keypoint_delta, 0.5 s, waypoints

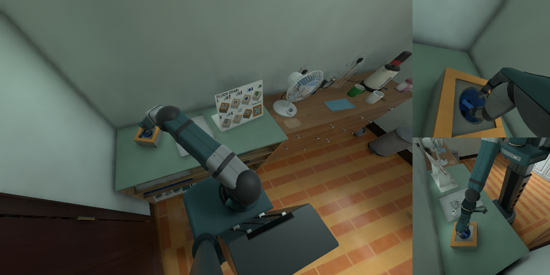R -437 832 575, -5 100 5, -75 -7 66, 15, tips 14 25 125, 15 65 125, 6 43 75. Base. Camera 1728, 0 85 53, 100 0 0

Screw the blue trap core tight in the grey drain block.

R498493499515507488453487543t501468499i499536500m500500500 B500500500
